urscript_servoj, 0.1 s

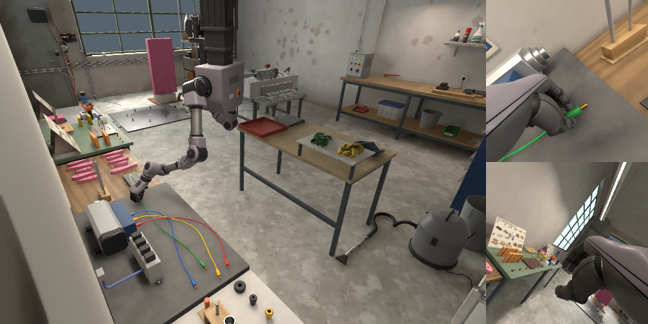R joints 0 1 128 0 -50 0, 538 -275 385, 66 -1 -75, 75 1 66, 37, tips 15 21 125, 23 73 125, 5 73 125, -11 40 66, -27 38 59. L joints -21 23 84 -18 -50 87, 304 511 15, 5 -3 -100, -44 -90 0, 10, tips 15 -33 124, 22 -59 125, 5 -56 125, -11 -40 66, -27 -38 59. Torso joints 638. Base. Camera -829 1405 989, 38 -79 -48, -90 -44 1
servoj([-0.0030, 0.0256, 2.2364, 0.0084, -0.8709, 0.0056]) # right
rq_move(157) # right
set_thumb([0.015, 0.021, 0.125]) # right
set_index([0.023, 0.073, 0.125]) # right
set_middle([0.005, 0.073, 0.125]) # right
set_ring([-0.011, 0.040, 0.066]) # right
set_little([-0.027, 0.038, 0.059]) # right
servoj([-0.3676, 0.3989, 1.4682, -0.3090, -0.8640, 1.5119]) # left
rq_move(228) # left
set_thumb([0.015, -0.033, 0.124]) # left
set_index([0.022, -0.059, 0.125]) # left
set_middle([0.005, -0.056, 0.125]) # left
set_ring([-0.011, -0.040, 0.066]) # left
set_little([-0.027, -0.038, 0.059]) # left
set_torso([0.638])
set_base([0.000, 0.000, 0.0000])

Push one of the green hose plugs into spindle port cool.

rq_move(155) # right
set_thumb([0.015, 0.020, 0.125]) # right
set_index([0.022, 0.073, 0.125]) # right
set_ring([-0.011, 0.040, 0.067]) # right
servoj([-0.3751, 0.4026, 1.5154, -0.3054, -0.9448, 1.5602]) # left
rq_move(255) # left
set_thumb([0.017, -0.052, 0.117]) # left
set_index([0.021, -0.052, 0.122]) # left
set_middle([0.005, -0.047, 0.121]) # left
set_ring([-0.011, -0.040, 0.063]) # left
set_little([-0.027, -0.038, 0.057]) # left
set_base([0.000, 0.000, -0.0001])
